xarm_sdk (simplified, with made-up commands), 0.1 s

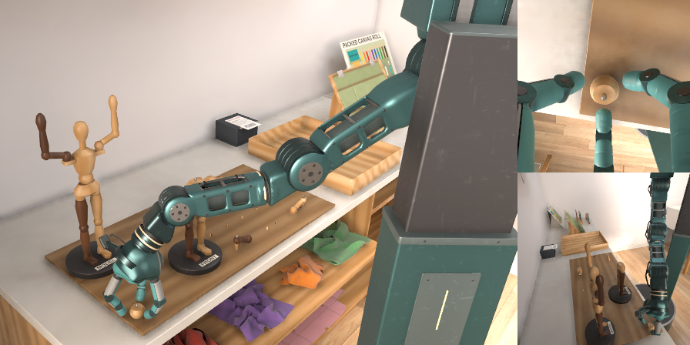R -90 605 39, 1 8 -100, 44 -89 -7, 43, tips 0 -30 152, 26 15 152, -26 15 152. Base. Camera -921 451 785, 88 -9 -46, -7 -100 6
arm.set_servo_cartesian([-90.2, 605.4, 38.9, -176.0, -2.9, 26.2])
arm.set_gripper_position(250)
arm.move_thumb(0.0, -30.1, 152.2)
arm.move_index(26.3, 15.2, 152.4)
arm.move_middle(-25.7, 14.8, 152.3)
base.move(0.0, 0.0, 0.0)

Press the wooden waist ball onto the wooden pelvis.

arm.set_servo_cartesian([-90.0, 605.6, 30.2, -175.9, -2.9, 26.2])
arm.set_gripper_position(202)
arm.move_thumb(0.0, -25.9, 152.2)
arm.move_index(22.2, 13.1, 152.4)
arm.move_middle(-21.7, 12.8, 152.3)
